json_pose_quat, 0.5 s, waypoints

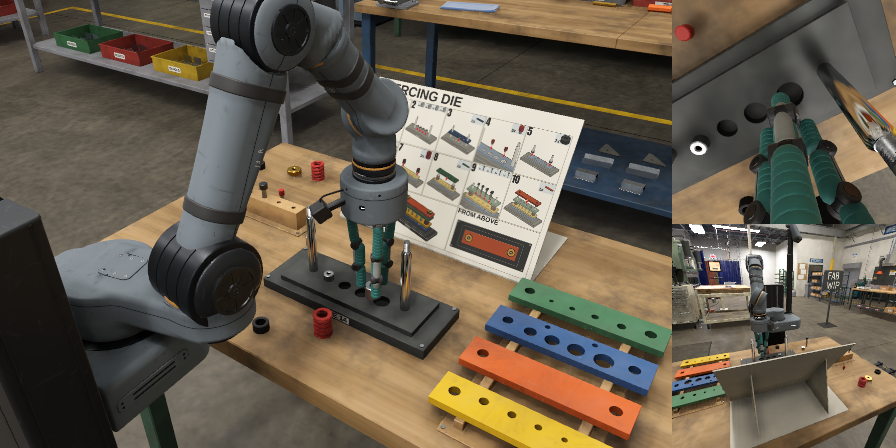R 390 -202 70, 0 1 -100, 21 -98 -1, 26. Base. Camera -295 -628 686, 69 50 -53, 57 -82 -3
{"arm": {"position": [0.390, -0.202, 0.070], "rotation": [0.004, -0.994, -0.105, -0.001], "gripper": 0.026}, "base": [0.000, 0.000, 0.000]}

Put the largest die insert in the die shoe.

{"arm": {"position": [0.398, -0.216, 0.066], "rotation": [0.001, -0.995, -0.095, -0.006], "gripper": 0.018}}
